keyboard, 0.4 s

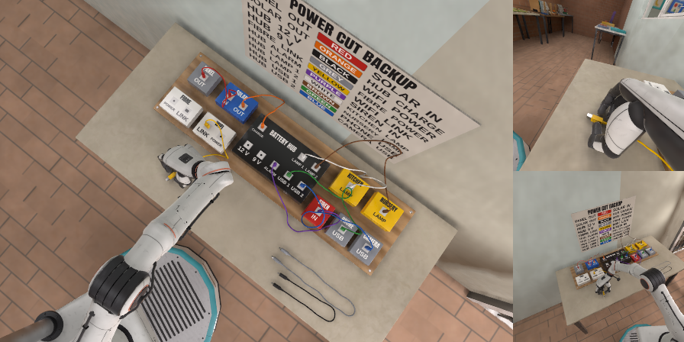R -302 1274 175, -32 93 -21, -66 -5 75, 9, tips 25 45 155, 25 89 157, 9 61 106, -14 57 94, -30 56 85. Base. Camera 1277, 0 99 15, 100 0 0

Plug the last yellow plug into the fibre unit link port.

> a1 f2 w1
